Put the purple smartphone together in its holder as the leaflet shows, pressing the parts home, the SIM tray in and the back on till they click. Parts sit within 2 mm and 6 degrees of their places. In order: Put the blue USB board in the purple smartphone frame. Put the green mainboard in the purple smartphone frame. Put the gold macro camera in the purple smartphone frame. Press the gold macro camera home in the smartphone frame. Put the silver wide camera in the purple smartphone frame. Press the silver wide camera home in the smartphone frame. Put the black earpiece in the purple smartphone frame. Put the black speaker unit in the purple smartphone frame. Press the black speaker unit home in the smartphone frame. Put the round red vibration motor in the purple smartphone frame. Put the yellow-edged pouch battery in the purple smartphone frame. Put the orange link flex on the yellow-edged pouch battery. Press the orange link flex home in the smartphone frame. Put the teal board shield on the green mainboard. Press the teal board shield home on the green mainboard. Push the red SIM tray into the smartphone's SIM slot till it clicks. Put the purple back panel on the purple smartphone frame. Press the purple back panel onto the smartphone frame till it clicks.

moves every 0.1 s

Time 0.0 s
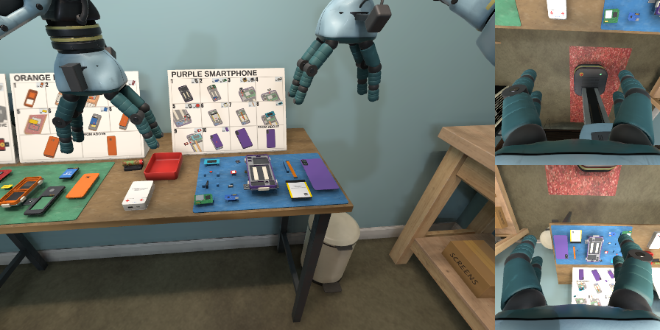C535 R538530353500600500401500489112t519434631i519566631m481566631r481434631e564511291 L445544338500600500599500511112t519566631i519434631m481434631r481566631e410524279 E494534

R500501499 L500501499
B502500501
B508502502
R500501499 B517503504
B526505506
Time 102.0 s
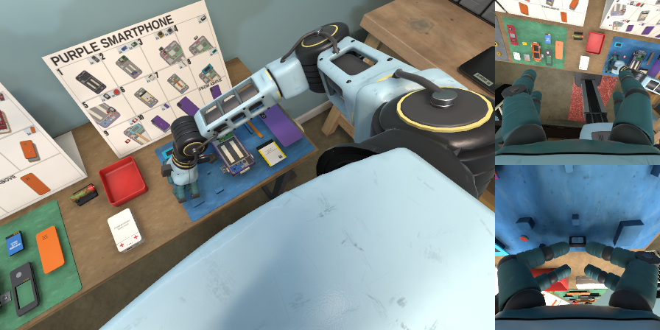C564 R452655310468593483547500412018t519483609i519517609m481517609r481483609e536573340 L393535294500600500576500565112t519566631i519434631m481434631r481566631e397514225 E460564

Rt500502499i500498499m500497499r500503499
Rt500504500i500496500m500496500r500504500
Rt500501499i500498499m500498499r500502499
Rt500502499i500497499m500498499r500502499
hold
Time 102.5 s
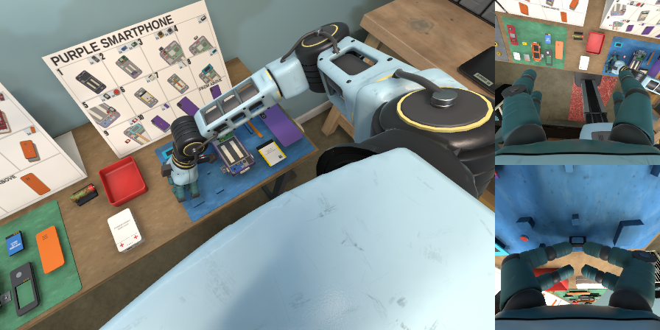C564 R452655310468593483547500412011t519487609i519514609m481513608r481487608e536573340 L393535294500600500576500565112t519566631i519434631m481434631r481566631e397514225 E460564

Rt500502499m500498499r500502499
hold
hold
R500500499501500498500
R500499499502500496500
R500500499505500491500
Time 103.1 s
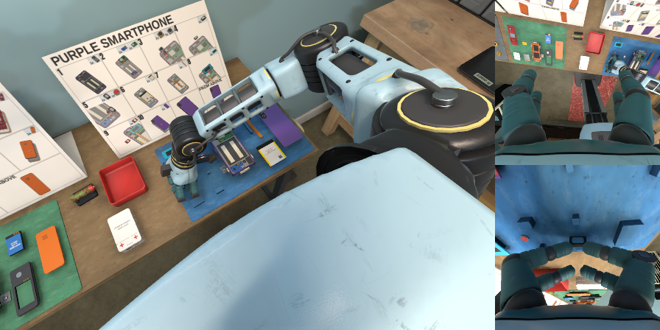C564 R452655310469594484547500412011t519487609i519514609m481511608r481489608e535573340 L393535294500600500576500565112t519566631i519434631m481434631r481566631e397514225 E460564

R501502500508500486500
R501503500510500481500t500502499i500496498
R502504501512500478500m500499499r500501499
R502504500512500477500t500503499i500495497m500498499r500502499e455495488
R502505501512500478500
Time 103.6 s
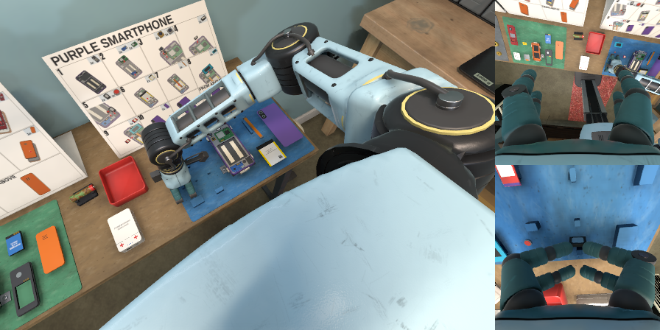C564 R453656311496600498547500412011t519487609i519514609m481510607r481490607e521572337 L393535294500600500576500565112t519566631i519434631m481434631r481566631e397514225 E460564

R502505500511500480500i500495497m500498499r500502499
R502505500510500483500
R502504499507500488500
R501503499505500493500i500496498m500501501r500499501
Rt500502499
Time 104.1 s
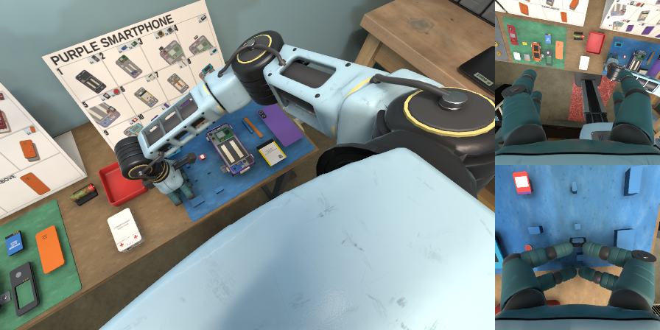C564 R455658312520597511547500412010t519487609i519514609m481509607r481491607e508572331 L394535294500600500576500565112t519566631i519434631m481434631r481566631e397514225 E460564

Ri500497498m500502501r500498501
hold
hold
R501499498500500499500
R502495497501499498500
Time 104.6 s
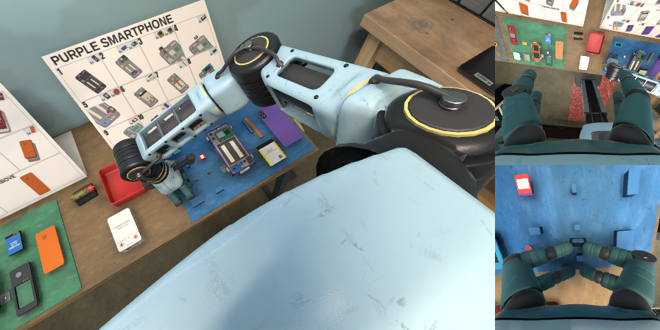C564 R455657312521597512547500412011t519487609i519514609m481511608r481489608e507572330 L394535294500600500576500565112t519566631i519434631m481434631r481566631e397514225 E460564

R504493492502499496500i500496498m500499500r500501500
R507492486504499494500
R511495480505499491500
R514498476506498489500
R515501475506498489500
